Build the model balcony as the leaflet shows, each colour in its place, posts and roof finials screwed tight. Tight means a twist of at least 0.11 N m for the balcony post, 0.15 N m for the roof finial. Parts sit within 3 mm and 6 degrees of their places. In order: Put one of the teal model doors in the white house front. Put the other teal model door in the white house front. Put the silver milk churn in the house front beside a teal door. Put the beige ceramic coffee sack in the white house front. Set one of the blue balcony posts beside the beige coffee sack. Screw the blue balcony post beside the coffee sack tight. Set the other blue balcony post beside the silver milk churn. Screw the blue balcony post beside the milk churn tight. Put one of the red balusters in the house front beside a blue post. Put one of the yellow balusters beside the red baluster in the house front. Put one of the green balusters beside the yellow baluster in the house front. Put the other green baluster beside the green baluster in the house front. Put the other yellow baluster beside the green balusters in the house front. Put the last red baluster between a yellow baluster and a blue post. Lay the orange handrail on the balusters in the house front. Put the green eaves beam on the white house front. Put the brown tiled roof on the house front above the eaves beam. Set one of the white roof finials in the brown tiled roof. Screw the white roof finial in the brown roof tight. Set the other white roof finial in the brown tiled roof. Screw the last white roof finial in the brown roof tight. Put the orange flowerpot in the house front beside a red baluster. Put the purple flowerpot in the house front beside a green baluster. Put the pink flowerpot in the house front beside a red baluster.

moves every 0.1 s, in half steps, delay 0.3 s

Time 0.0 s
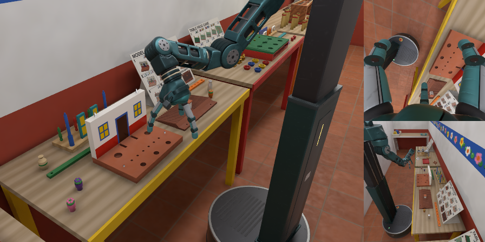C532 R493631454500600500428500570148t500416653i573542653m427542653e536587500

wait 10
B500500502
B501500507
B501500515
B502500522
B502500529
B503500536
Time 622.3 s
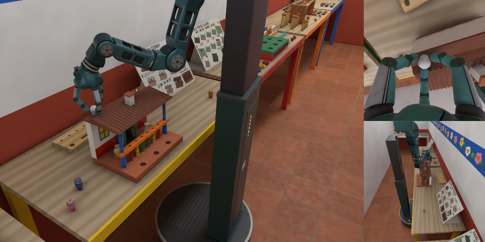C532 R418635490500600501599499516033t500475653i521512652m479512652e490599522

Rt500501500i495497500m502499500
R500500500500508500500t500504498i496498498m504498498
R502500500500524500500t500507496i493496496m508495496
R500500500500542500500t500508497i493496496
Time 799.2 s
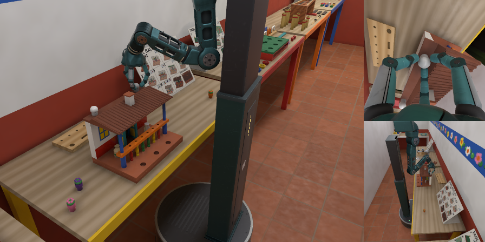C532 R450635540501600501582500443029t500477652i520512651m481511652e524602536

R500500500500488500500t500499500m499501501
Rt500498500i501500501m499501500
Rt500502500i499499500m502499500
Rt500504500i496498500m504497500
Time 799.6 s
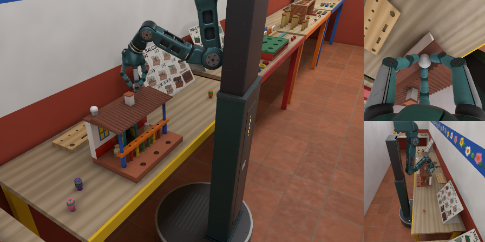C532 R450635540499600501597501474030t500477652i521512652m480512652e529601534

hold
Rt500504500i496498500m505497500
Rt500503499i495497498m506497498
Rt500513494i483490491m518490490
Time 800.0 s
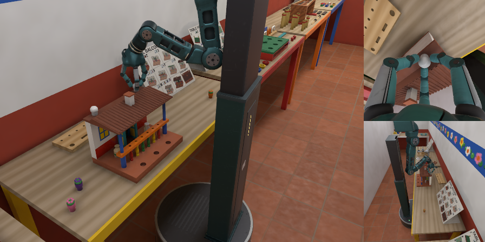C532 R450635540500600500597500475026t500479652i519511652m481511653e529601533

Rt500522488i473484481m528484480
Rt500524486i470483478m531482477
Rt500518490i477487485m524486484
R500498500500502500500t500516492i479488487m521488486
R500498500500512500500
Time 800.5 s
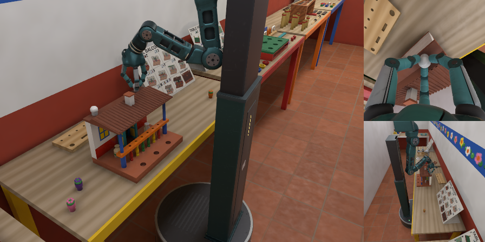C532 R450635540500600500597500475021t500481651i517510652m484509652e529601533

R500498500500524500500
R500498500500528500500
R500500500500530500500
R498500500500530500500
R498498500500528500500
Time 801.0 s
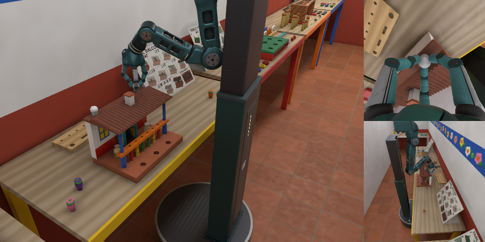C532 R450635540500600500594500466021t500481651i517510652m484510652e529601534

R500500500500528500500t500517492i477487486m523487486
R500500500500528500500t500516492i479488487m521488487
R500500500500530500500
R500500500500530500500
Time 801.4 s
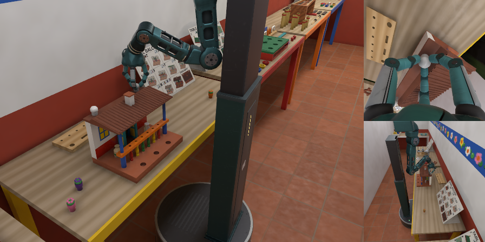C532 R450635540500600500584500446021t500481651i517510652m484509652e526601535

R500498500500528500500t500517492i477487486m523487486
R500498500500528500500t500516492i479488487m521488487
R500500500500528500500
R500500500500528500500
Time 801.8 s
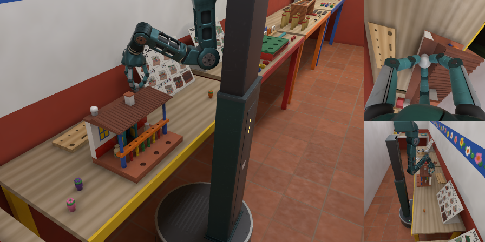C532 R450635540500600500570500429021t500481651i517510652m484510652e524602536

R500500500500530500500t500517491i478487486m523487486
R500500500500530500500t500516492i479488487m521488487
R500500500500528498500
R500500500500528498500
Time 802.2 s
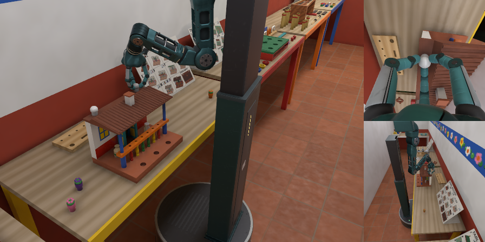C532 R450635540500600500553501415021t500481651i517510652m484509652e520602535

R500500500500528500500
R500500500500526500500
R500498498500516500500
R500498500500506500500
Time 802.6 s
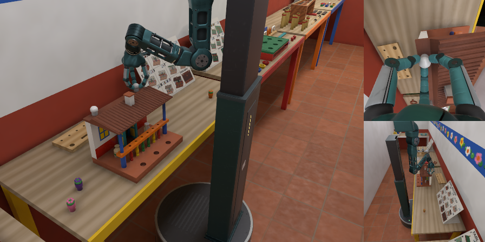C532 R450635540500600500536500407021t500481651i517510652m484509652e516603535

Rt500517491i478487486m523487486
Rt500519489i475485483m526485483
Rt500516492i479488487m521488487
Rt500505498i493496497m507496497
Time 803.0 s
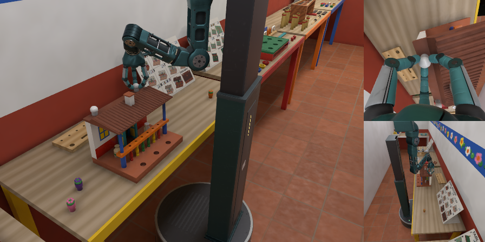C532 R450635540500600500521500402021t500481651i517510652m484509652e514603534

Rt500499500i501500500m499500500
Rt500499500m499501500
Rt500498500i501501500m499501500
Rt500498500i501501500m498501500
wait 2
R500500500500496500500i501501500m499501500
R500502498500478500500t500499500
R500502498500454500500m499501500
R502500500500432500500t500498500
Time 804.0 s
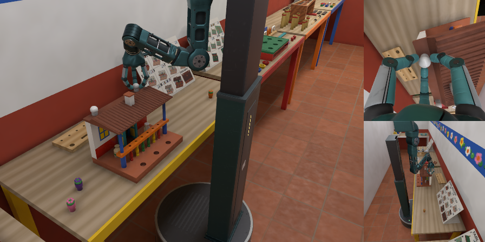C532 R450635540500600500521500402029t500477652i520511652m480511652e514603534

R502500502500418500500
R502500500500410500500i501500500
R502500500498412502500t500500501
R500498500498426502500
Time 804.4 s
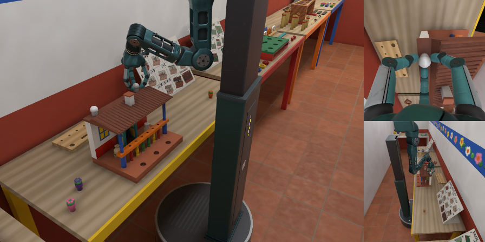C532 R450635540500600501551500414031t500476652i521512652m479512652e519602535

R498498502500442502500
R498500502500468502500
R500500500500490500500
hold
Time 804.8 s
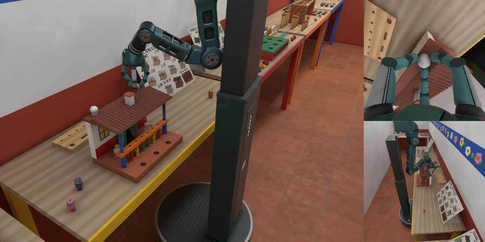C532 R451635540500600500589500455032t500475652i521512652m479512653e528601534

Rt500504500i498499500m503499500
Rt500506500i496498500m504497500
Rt500506500
Rt500506500i496498500m505497500
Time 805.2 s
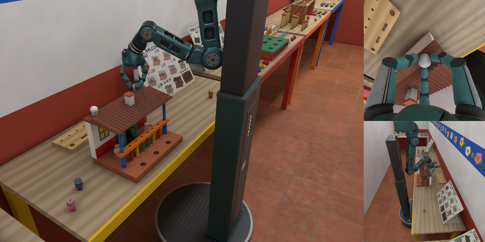C532 R450635540500600500597500475032t500475653i521512652m479512653e529601533

Rt500503499i498499499m502499499
Rt500511494i487492493m513492493
Rt500520488i476486484m524486484
Rt500526484i469482478m531482477
Ri470483479m530483478
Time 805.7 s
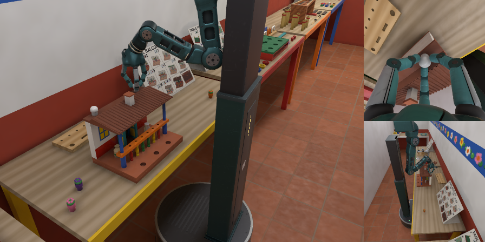C532 R450635540500600500597500474025t500480654i519511653m482510653e529601533

Rt500525486
Rm529483479
R502498500
hold
R504498500
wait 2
R504498500500512500500
R504498500500524500500
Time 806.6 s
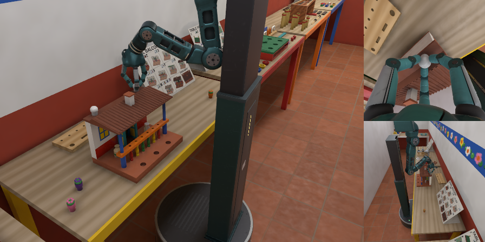C532 R450635540500600500597500474021t500482652i517510651m484509652e529601533

R504498500500530500500
R502498500500530500500
R502498500500530500500
R502498500500530500500
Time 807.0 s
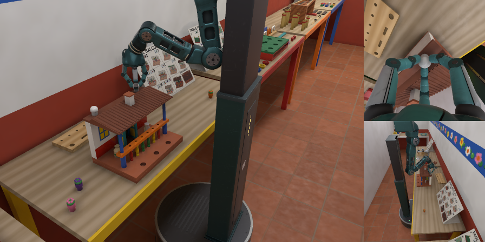C532 R450635540499600500593501464021t500482652i517510651m484509652e529601534

R502498500500530498500
R502498500500528498500
R502498500500522500500
R504498498500514500500
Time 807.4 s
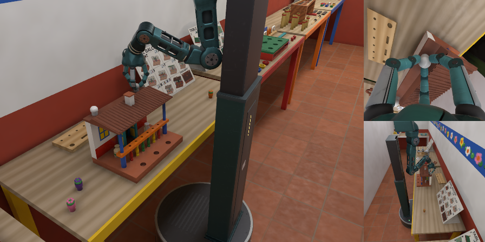C532 R450635540499600500584501446021t500482652i517510651m484509652e527601535

R504498498500510500500
R502500500500496500500
hold
hold
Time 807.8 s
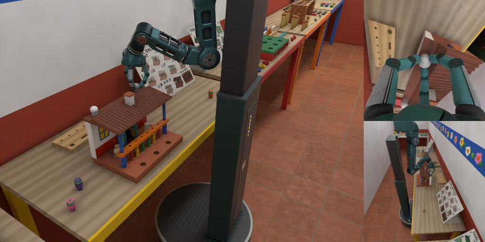C532 R450635540500600500574500433021t500482652i517510651m484509652e525602536

hold
hold
R502500500500506500500
R502500500500512500500
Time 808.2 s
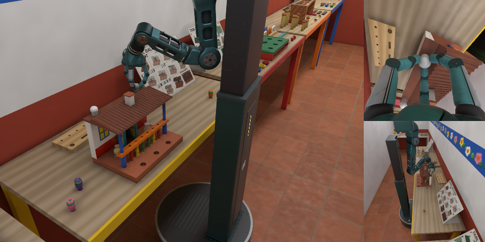C532 R450635540499600500576501435021t500482652i517510651m484509652e525602536

R502500500500514500500
R502500500500514500500
R502498500500514500500
R500498500500514500500
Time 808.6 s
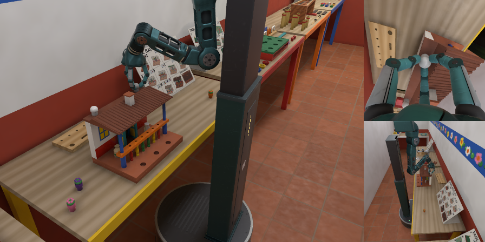C532 R450635540499600500573501432021t500482652i517510651m484509652e525602536

R500498500500512500500
R502498500500508500500
R502498500500506500500
R502498500500506500500
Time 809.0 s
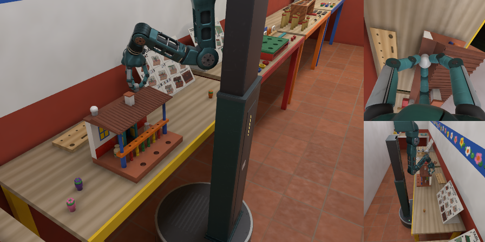C532 R450635540499600500565501424021t500482652i517510651m484509652e523602536

R502498500500506500500
R502500500500506500500
R502500500500506500500
R502498500500506500500
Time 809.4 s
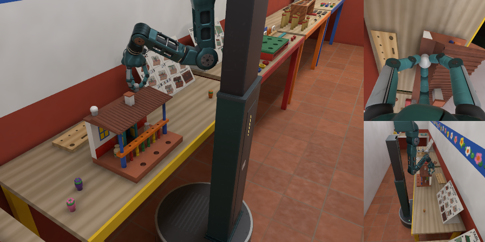C532 R450635540499600500563501422021t500482652i517510651m484509652e522602536

R502498500500506500500
R502500500500506500500
R502500500500506500500
R502498500500506500500
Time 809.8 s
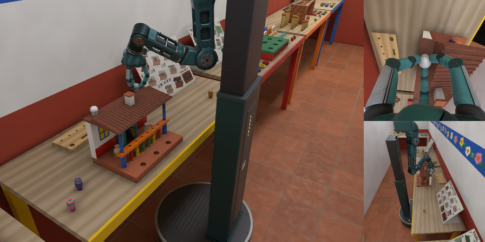C532 R450635540499600500560501420021t500482652i517510651m484509652e522602536

R502498500500506500500
R502500500500506500500
R502500500500500500500
hold
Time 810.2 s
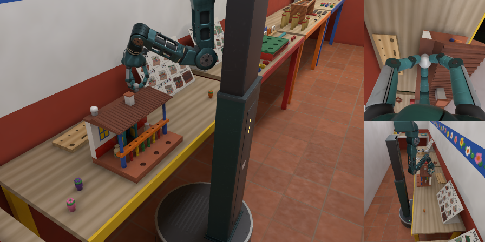C532 R450635540499600500557501418021t500482652i517510651m484509652e521602536

hold
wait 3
R502500500500504500500
R502500500500508500500
R502500500500512500500
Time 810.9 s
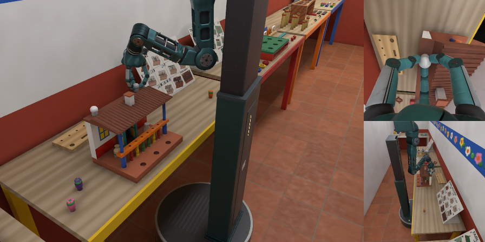C532 R450635540499600501557501418021t500482652i517510651m484509652e521602536

R502500500500512500500
hold
hold
hold
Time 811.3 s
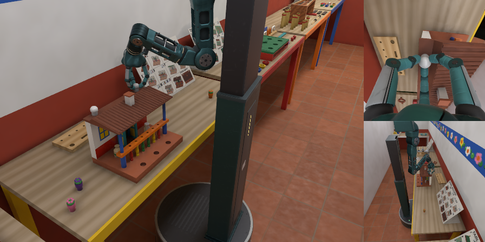C532 R450635540499600501553501415021t500482652i517510651m484509652e520602536

Rt500513494i484491492m516491491
Rt500499500i499500500m501500500
Ri501500500m499500500
Rt500499500i501501500m499501500
R500500500t500499500i501501500m499501500
Rt500498500i502501500m498501500
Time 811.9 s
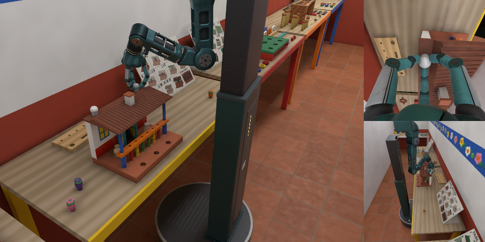C532 R450635540499600501551501414024t500480652i518510652m483510652e520602536

Rt500498499i502501499m498501499
Rt500498499
Rt500498500i501500500m498501500
hold
Rt500498500i501500501
Rt500499500
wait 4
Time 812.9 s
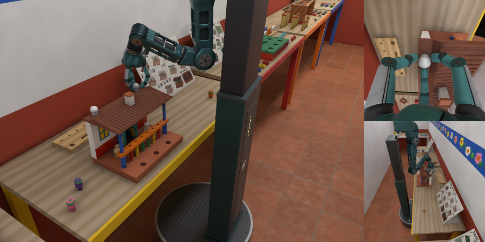C532 R450635540499600501551501414033t500475652i522512652m479512652e520602536

R498502500
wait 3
R502492500
R502480500t500496500i503502500m496502500
R502466502498504500500t500495500i504502500m495503500
R505458506498510502500
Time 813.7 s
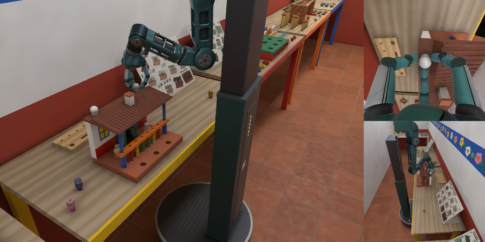C532 R450635540499600501551501414033t500475652i522512652m479512652e520602535

R512460519496518502500
R520470536494526501500
R529486553494530497500
R539498566495532494500
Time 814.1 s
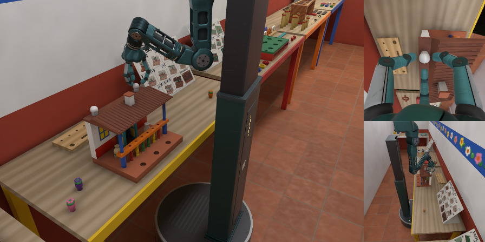C532 R451629541498600500548501412041t500471652i525514652m475515652e517603535

R545508572497530494500
R547514570499528494500
R551518563501526494500
R552524557501526494500
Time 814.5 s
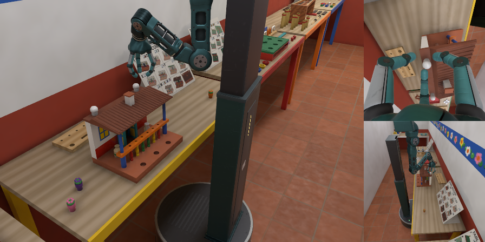C532 R457625551499600495528496404043t500470652i525515652m474515652e518603534

R554526557503526494500
R556528555504524496500
R556530555504524496500
R558532555506526495500
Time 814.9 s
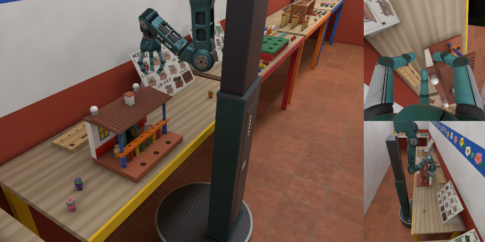C532 R468629565502600494507494400043t500470652i525515652m474515652e522602530

R558534555506526497500
R556536555508526499500
R554538553510526499500
R555538551510526499500
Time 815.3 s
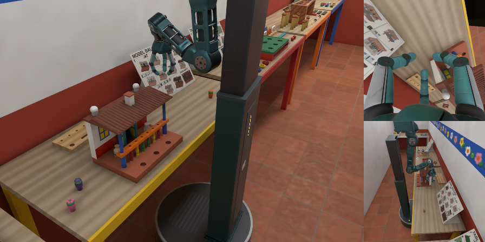C532 R480635577504600495488495401043t500470652i525515652m474515652e523601524

R557538551510526499500
R557538549510524499500
R555538549510524501500
R553538549510524501500
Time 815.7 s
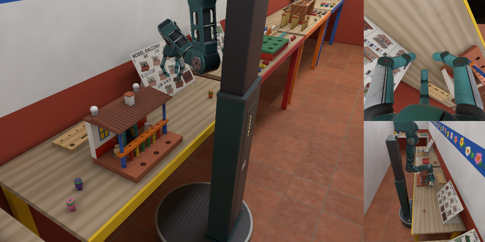C532 R492643589503600499468500405043t500470652i525515652m474515652e521601520

R553536551510522501500
R555532551510522501500
R559530552510522503500
R561528550510522503500
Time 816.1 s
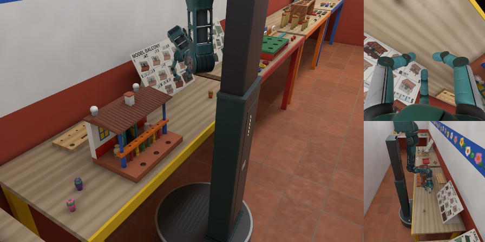C532 R503650598502600504453504412043t500470652i525515652m474515652e517601520

R563526548510522501500
R565526546512522501500
R566528542512522503500
R566530538513522505500
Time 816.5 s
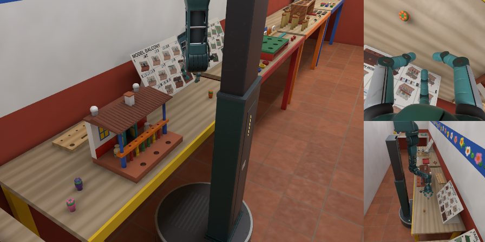C532 R516657610501600510438508422043t500470652i525515652m474515652e512602525

R562536534513524505500
R553542527513524505500
R536544517513518505500
R519542506511512505500
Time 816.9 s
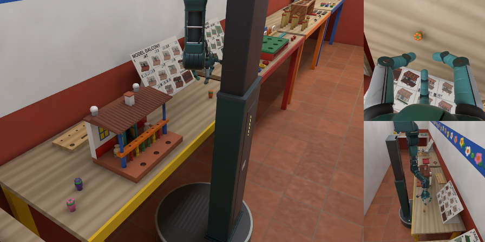C532 R532664620500598518424512436043t500470652i525515652m474515652e511603533

R508536501506506503500
R502524500
R500512500
hold
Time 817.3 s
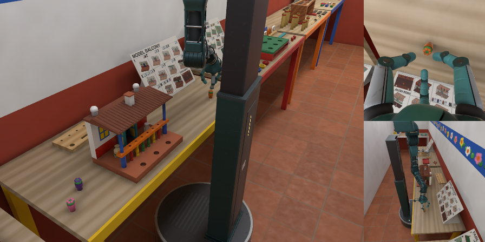C532 R540673624499596526416513448043t500470652i525515652m474515652e512603537

hold
R500500500500502500500
hold
hold
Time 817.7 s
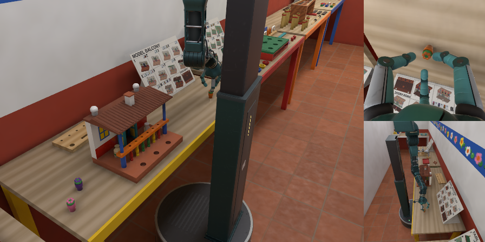C532 R541676624499596527415513449043t500470652i525515652m474515652e513603538

R500504500
R502512500
R502520500
R502526500
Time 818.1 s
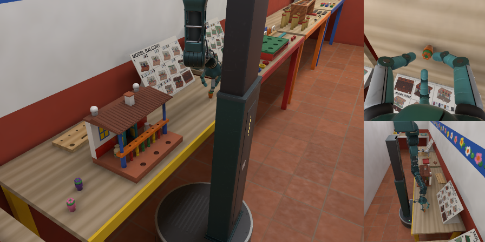C532 R541676624499596527415513450043t500470652i525515652m474515652e513603538

R502530500
R502530498
R500522500
R498514500
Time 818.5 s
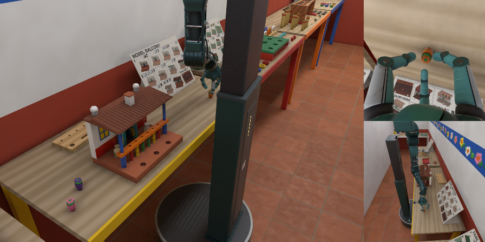C532 R541680624499596527415513450043t500470652i525515652m474515652e513603540

hold
R500502498
hold
Rt500504500i496498500m503498500
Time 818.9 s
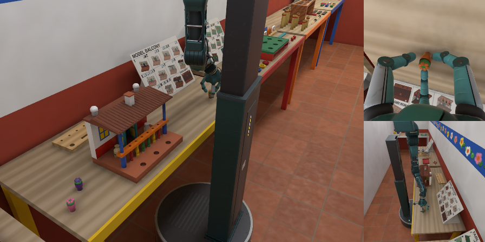C532 R541685624499596527415513450043t500470652i525515652m474515652e513602542

R500500500
Rt500504500
Rt500504500i496498500m503498500
Rt500504500i496498500m503498500
Rt500504500i496498500
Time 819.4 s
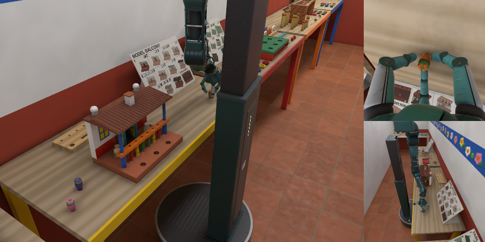C532 R541686624499596527415513450038t500473652i523513652m476514652e513602542

Rt500504500i496498500m503498500
Rt500504500i496498500m503498500
Rt500504500i496498500
Rt500501500i499499499m501500500
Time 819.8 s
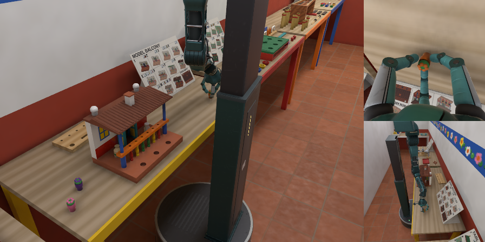C532 R541686624499596527415513450030t500477652i519511652m479512652e513602542

Rt500503498i495497497m505497498
Rt500507497i491495495m509495496
Rt500508496i489494495m511494495
hold
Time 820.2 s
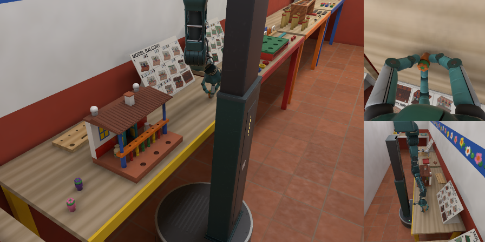C532 R541686624499596527415513450025t500480653i517510653m480511652e513602542

Rt500504498i493496497m506496497
hold
hold
hold
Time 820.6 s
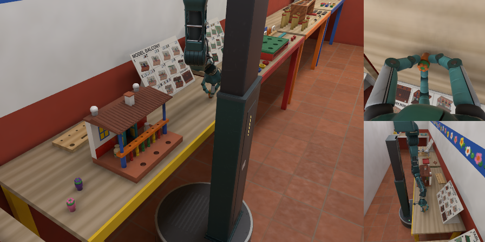C532 R541686624499596527415513450022t500481652i516509652m481511652e513602542

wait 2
R500492500
R500484500
R500474496
R503464490500502500500
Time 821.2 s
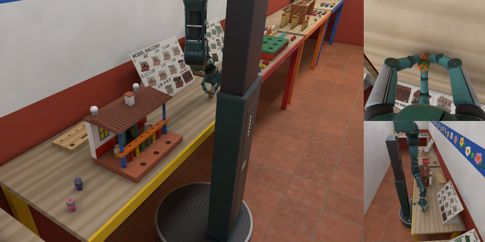C532 R541686624499596527415513450023t500481652i516509652m481511652e513602542

R511466469498508502500
R519474446496512502500
R523482431498512502500
R525488427498510502500
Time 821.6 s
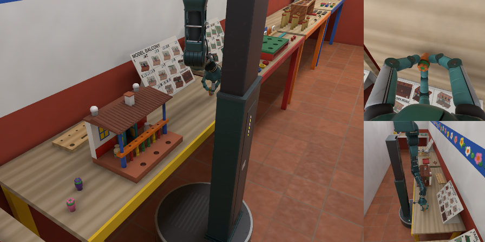C532 R541681624499596528415513450023t500481652i516509652m481511652e513603539

R523490427496510500500
R523488427496510498500
R525486425496512498500
R525486427496514500500
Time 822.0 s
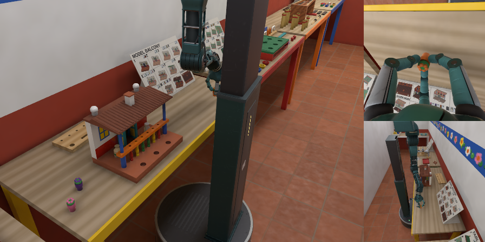C532 R546676609499597526410511457023t500481652i516509652m481511652e509602528

R523486431496514498500
R524486435496512498500t500505498m507495497
R521488444498510498500t500506498i491495496m508495496
R517490452498510498500t500505498i494496497m506496497
